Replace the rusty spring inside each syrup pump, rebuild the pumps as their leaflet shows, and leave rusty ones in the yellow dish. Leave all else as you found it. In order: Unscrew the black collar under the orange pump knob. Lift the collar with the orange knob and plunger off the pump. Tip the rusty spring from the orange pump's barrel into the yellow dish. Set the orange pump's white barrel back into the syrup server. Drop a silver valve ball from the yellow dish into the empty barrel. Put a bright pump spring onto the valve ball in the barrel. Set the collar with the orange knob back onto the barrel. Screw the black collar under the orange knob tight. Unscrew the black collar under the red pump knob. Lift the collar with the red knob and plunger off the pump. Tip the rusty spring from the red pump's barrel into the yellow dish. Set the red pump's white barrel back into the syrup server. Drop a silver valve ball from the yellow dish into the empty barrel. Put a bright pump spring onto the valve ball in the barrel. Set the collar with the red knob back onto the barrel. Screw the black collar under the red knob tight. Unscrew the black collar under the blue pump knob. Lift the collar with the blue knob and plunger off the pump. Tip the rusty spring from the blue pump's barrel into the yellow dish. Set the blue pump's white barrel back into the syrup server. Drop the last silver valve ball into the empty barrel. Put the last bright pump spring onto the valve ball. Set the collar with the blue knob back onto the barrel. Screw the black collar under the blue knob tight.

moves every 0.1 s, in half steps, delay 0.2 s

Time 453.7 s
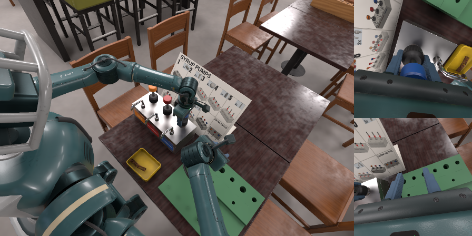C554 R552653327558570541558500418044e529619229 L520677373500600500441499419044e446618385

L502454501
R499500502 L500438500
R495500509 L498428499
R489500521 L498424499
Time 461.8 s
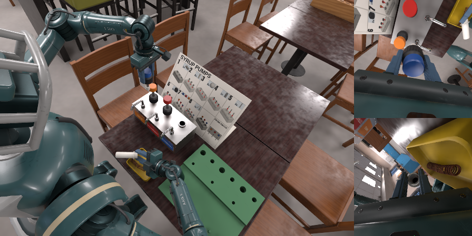C554 R470699340427540556486571431024e528651241 L480638398500600500441499419044e408596414

R501508498456530525500
R501506498454530524500 L500498500
R501506498456528525500
R499504497458526526500
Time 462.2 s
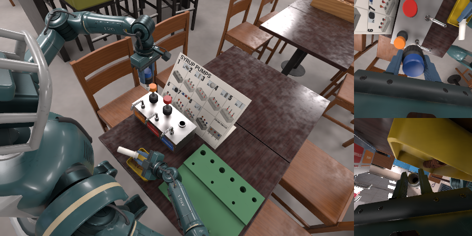C554 R471701340432546557459540418024e530647242 L480638398500600500441499419044e408596414

R499502497461524529500
R500500500464522531500
R500500500468520533500
R498498499471516535500
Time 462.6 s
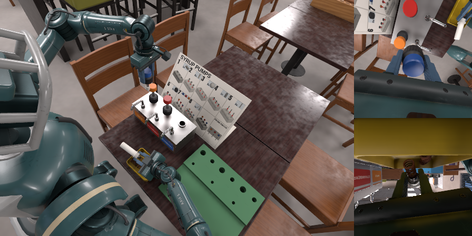C554 R471701339431547555440506420024e531645243 L480638398500600500441499419044e408596414

R496496498474514534500
R498496499479512532500
R498498499486508524500
R500498500492506516500
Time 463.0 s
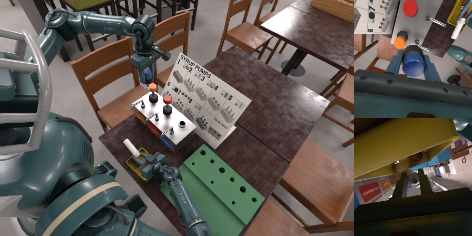C554 R470701339426540554434476428024e530647243 L480638398500600500441499419044e408596414

R500498500495502509500
hold
R499500502500500500500
hold
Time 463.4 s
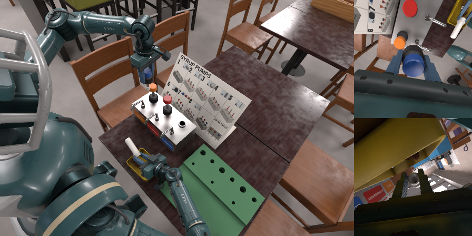C554 R470701339425538554435471430024e530648243 L480638398500600500441499419044e408596414

hold
R500500500504498493500e504490504
R500500500509496487500
R502498501517490475500
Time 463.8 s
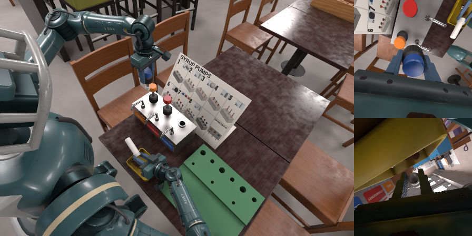C554 R470701339425539554434472430024e530647243 L480638398500600500441499419044e408596414

R501498498525484463500
R502494501535478453500
R502490501544472448500
R502484501548462450500
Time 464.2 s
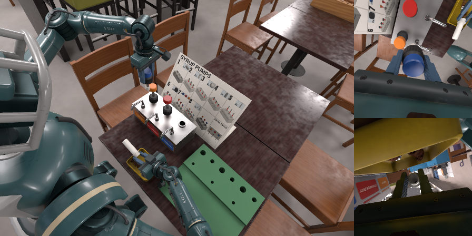C554 R470700339430547554440503420024e531644244 L480638398500600500441499419044e408596414

R502476501546452454500
R500472500549446457500e506494510
R499468502553444462500e505498512
R499460502556440465500e504500515
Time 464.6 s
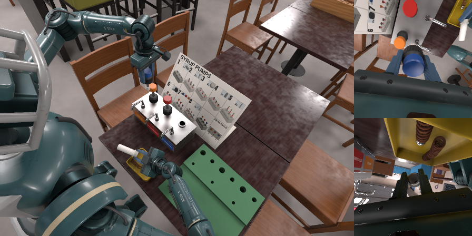C554 R471695339430552548483553417024e532643244 L480638398500600500441499419044e408596414

R499450502555434467500
R497446501555434472500
R498442499554436473500
R498434499546450472500
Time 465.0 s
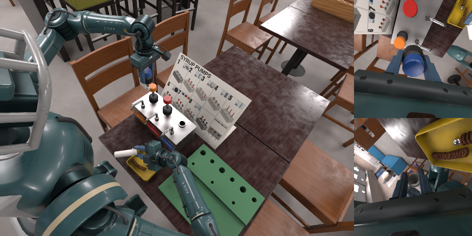C554 R470684340422552534531580449024e533643248 L480638398500600500441499419044e408596414

R500422500536466469500
R502404501530484459500
R505390503529496452500e514424503
R515390510529508447500e512420499
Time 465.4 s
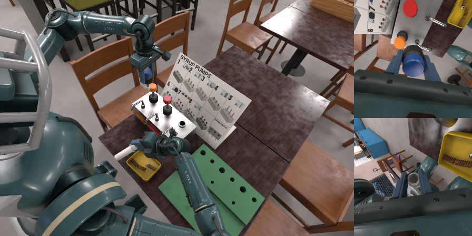C554 R470665340431564533562576480024e535636251 L480638398500600500441499419044e408596414

R530402520527516446500
R554426539522528448500
R575450556518540451500
R590472566512550454500
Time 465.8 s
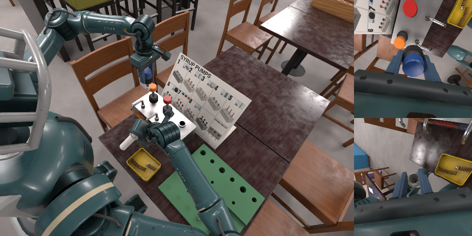C554 R479647346466577554584550480024e537621253 L480638398500600500441499419044e408596414

R599484566508556457500
R605488567505558460500e501462570
R605488567500556460500
R603490563495554462500
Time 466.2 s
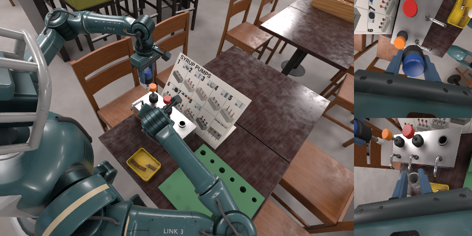C554 R497643358508578562583529453024e538613265 L480638398500600500441499419044e408596414

R596496558491550464500
R581514548490542470500
R561536535491534478500
R537556521494522486500
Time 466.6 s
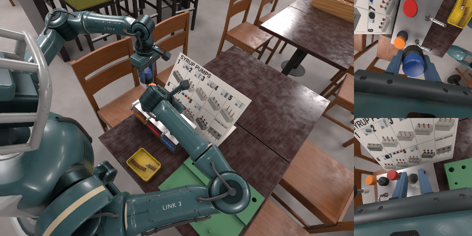C554 R519643372551572547563505423024e536608283 L480638398500600500441499419044e408596414

R519568512497510492500
R507556504
R502536501
R498518499497500501500
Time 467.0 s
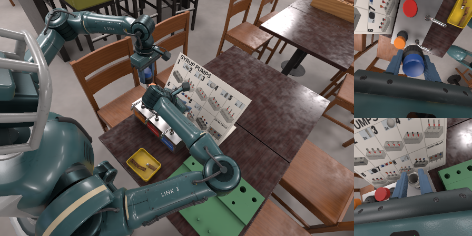C554 R522654374558570542558500418024e535612290 L480638398500600500441499419044e408596414

hold
R500502500
hold
hold
R500506500501500498500
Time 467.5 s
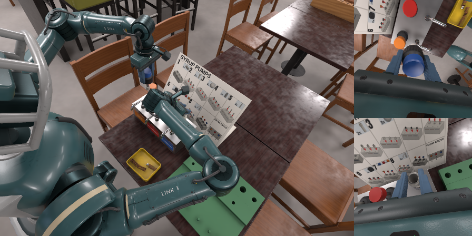C554 R522656374558570541558500418024e535613290 L480638398500600500441499419044e408596414

R499512502
R497518501503500499500
R497518501
R500516500
R500514500
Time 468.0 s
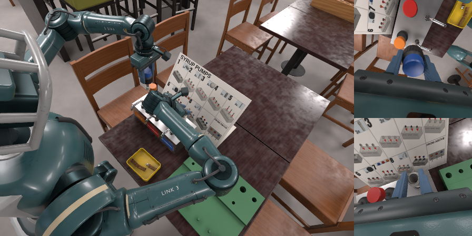C554 R522659374559569542558500418024e535615290 L480638398500600500441499419044e408596414

hold
hold
R500500500
hold
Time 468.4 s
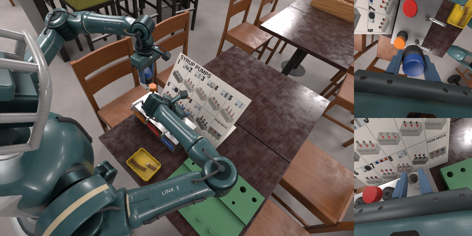C554 R522661374559569542557500418024e535616291 L480638398500600500441499419044e408596414

R500502500
R500514500
R500528500
R501546498
R499558497
R499556497
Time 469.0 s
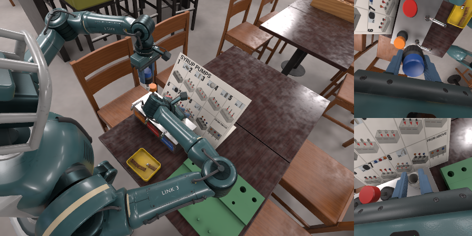C554 R522667374559569542557500418024e535619291 L480638398500600500441499419044e408596414

R500544500
R501530498
R501522498
R501512498
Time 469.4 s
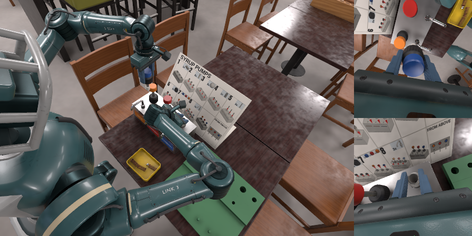C554 R522676374559569542558500418024e534624291 L480638398500600500441499419044e408596414

R501504498498500499520
hold
hold
hold
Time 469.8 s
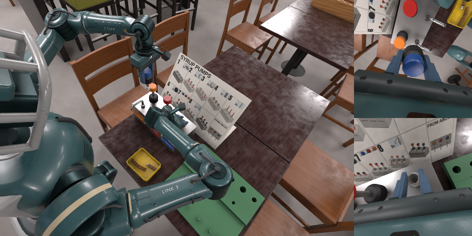C554 R522678374559569542558500418029e534625291 L480638398500600500441499419044e408596414

hold
hold
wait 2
R499488502
R501472503
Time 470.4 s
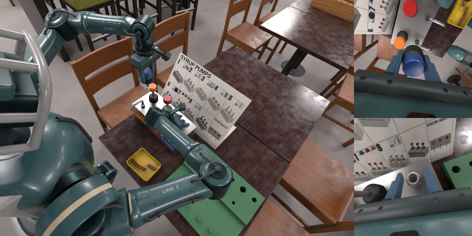C554 R522678374559569541558500418044e534625291 L480638398500600500441499419044e408596414

R502444501
R499424497499502502486
R487420487496504507500
R472436470491508513500
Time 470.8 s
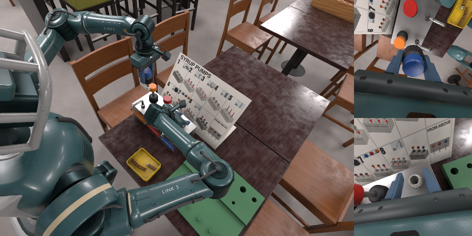C554 R522669374559569541558500418044e535619291 L480638398500600500441499419044e408596414

R455462448486516524500
R437488430481522533500
R424506415477526540500e500488496
R417514407477528546500e503484486
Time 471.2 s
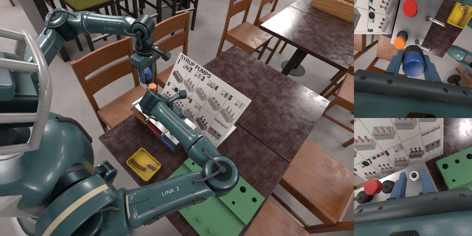C554 R513658364550582529549501413030e535614290 L480638398500600500441499419044e408596414

R413516402479530550500e505494476
R415520403481530551500
R423540416484526546500
R436562432487522538500
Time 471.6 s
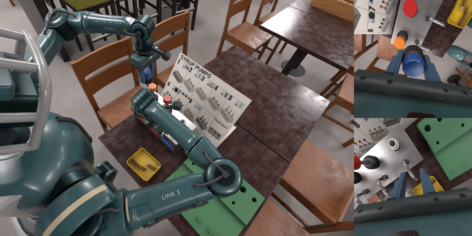C554 R498661346527596510532501405030e536613285 L480638398500600499441499419044e408596414

R453588451493516528500
R472600470495510518500
R487594487
R495576497
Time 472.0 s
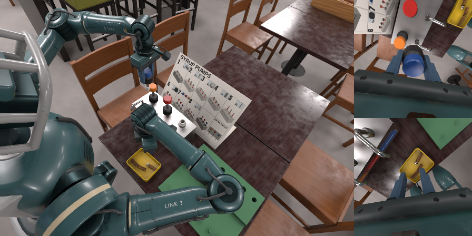C554 R486678333502600500518500402030e537625279 L480638398500600500441499419044e408596414

R497554501
R498532499
R500514500
hold
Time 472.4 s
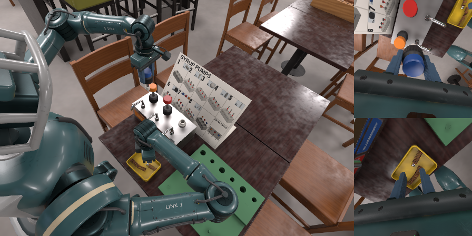C554 R485690332501600499518499402030e537632278 L480638398500600500441499419044e408596414

R500500500
hold
R498500499500498500470
R498504499500492500500
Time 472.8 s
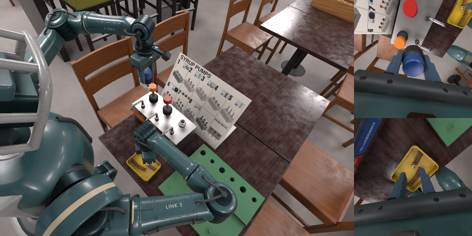C554 R485691332501600500518499402029e537632278 L480638398500600500441499419044e408596414

R497510501499484502500
R495518502499468502500
R492524503500452500500
R489528504501440498500
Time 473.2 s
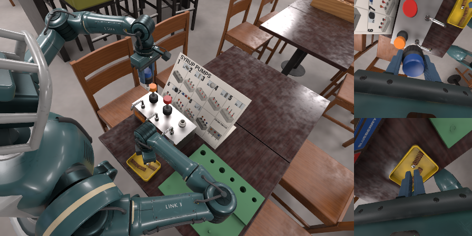C554 R484694333501600499535499406000e537633279 L480638398500600500441499419044e408596414

R487530504502436501500e497500514
R488530501500446500500e499502511
R493530501500460500500
R496532500500476500500
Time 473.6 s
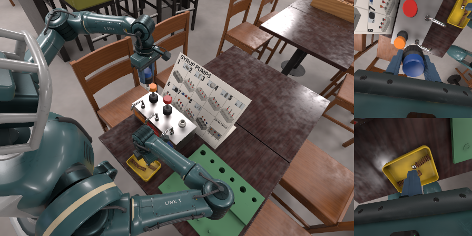C554 R481700333501600500570499429000e536634282 L480638398500600500441499419044e408596414

R497534501
R498530499500498500500
R498520504
R487510513
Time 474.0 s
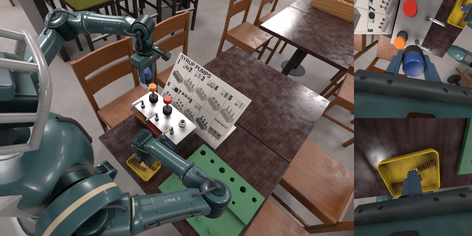C554 R481707333501600500575499434000e535638282 L480638398500600500441499419044e408596414

R475502523
R472490524
R478472522500500500528
R484452514
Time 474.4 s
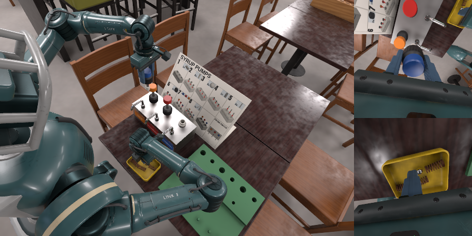C554 R476706338501600500575499434000e533639288 L480638398500600500441499419044e408596414

R489442508
R496442503
R498452499
R501468498
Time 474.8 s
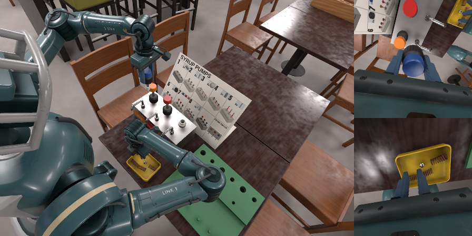C554 R474694339501600500575499434028e533634292 L480638398500600500441499419044e408596414

R500482500
R500492500
hold
hold
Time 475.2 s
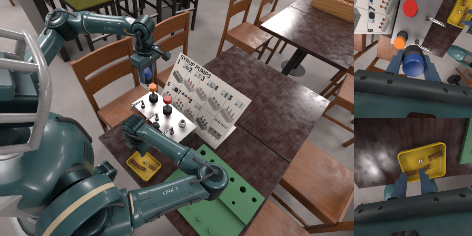C554 R474691339501600500575499434028e533631292 L480638398500600500441499419044e408596414

hold
R504510497500500500493
R509520491
R518536487
R522550482
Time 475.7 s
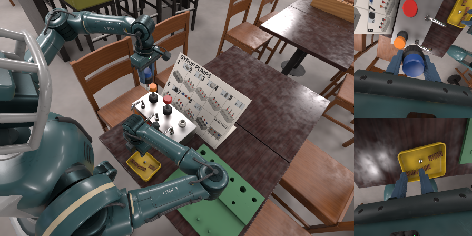C554 R475693338501600500575499434021e534632291 L480638398500600500441499419044e408596414

R516556486
R507556490
R504546497
R503536499
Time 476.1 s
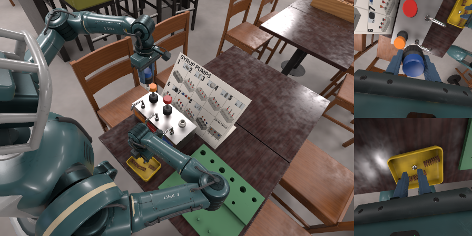C554 R478702336501600500575499434021e534638286 L480638398500600500441499419044e408596414

R503526499
R500516500500500500487
R500508500
R500504500
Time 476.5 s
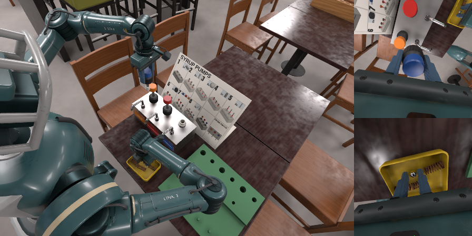C554 R479710335501600500575499434021e533641285 L480638398500600500441499419044e408596414

hold
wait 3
R500488500
R498470499
R498440499
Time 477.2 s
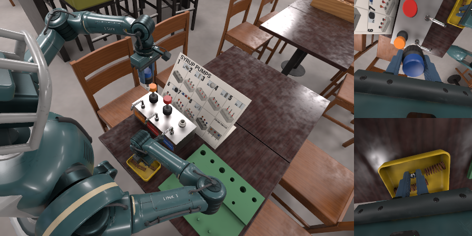C554 R478710335501600500575499434014e534641285 L480638398500600500441499419044e408596414

R498414499
R498394499
R498386499e509436505
R500382500e507430504
